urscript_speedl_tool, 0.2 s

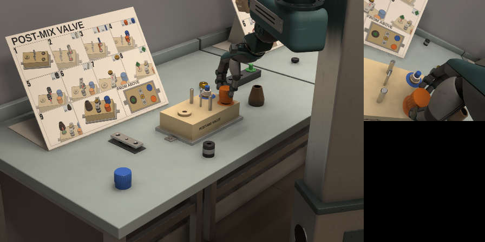R 129 634 1526, -16 98 -6, -40 -1 92, 40, tips 15 20 124, 22 74 126, 4 74 125. Base. Camera 731, 1 43 90, 100 -1 0

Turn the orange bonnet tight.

speedl(in_tool([0.003, -0.008, 0.003, 0.30, -0.63, -0.90]), a=5)
rq_move(158)
set_thumb([0.002, 0.013, 0.000])
set_index([-0.005, -0.021, -0.005])
set_middle([0.000, 0.000, 0.000])
set_base([0.000, 0.000, 0.00])
